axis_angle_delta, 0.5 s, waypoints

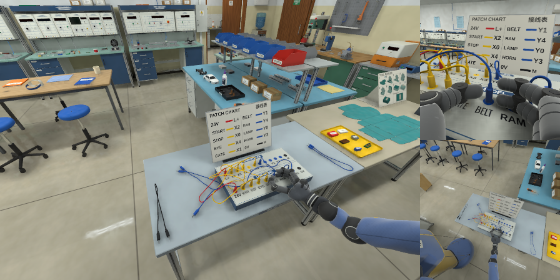R 706 -353 71, 82 57 -7, 58 -82 1, 22, tips 0 -23 159, 15 21 160, -15 22 160. Base. Head -2 38. Camera 140 -12 751, 79 -2 -62, -3 -100 -1

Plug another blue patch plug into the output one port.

position: -7.3 -5.0 13.2; rotation: -0.55 0.83 -0.01 8.7; gripper: 2.2; thumb: 0.0 0.0 0.0; index: 0.0 0.1 0.0; middle: 0.0 0.0 0.0
base: 0.0 0.0 0.0
